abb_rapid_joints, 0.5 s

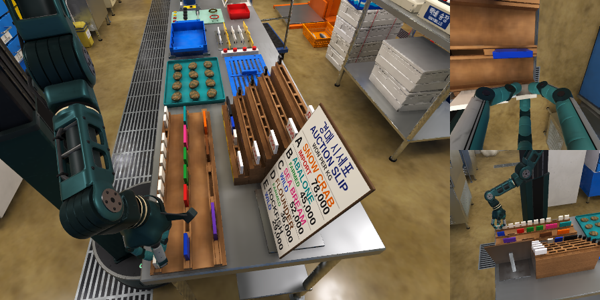R joints 97 30 45 24 -92 41, 59 -441 856, -8 -19 -98, -79 -58 18, 15, tips 0 -16 153, 13 8 153, -14 8 153. Torso joints 843. Base. Camera 115 -682 1411, 31 58 -75, 87 -49 -3
MoveAbsJ [97.4,29.7,44.8,24.3,-92.5,40.8], vmax, fine, tool0;
g_MoveTo 14.7;
Set_thumb [0.0,-15.9,152.5];
Set_index [13.2,7.6,153.3];
Set_middle [-13.7,7.9,153.0];
Set_torso [842.8];
Set_base [0.0,0.0,0.0];

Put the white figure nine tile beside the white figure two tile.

MoveAbsJ [97.4,29.7,44.9,24.3,-92.5,40.8], vmax, fine, tool0;
g_MoveTo 5.1;
Set_thumb [0.0,-6.2,152.0];
Set_index [10.3,5.5,152.3];
Set_middle [-12.7,6.9,152.0];
Set_base [0.1,0.0,0.0];
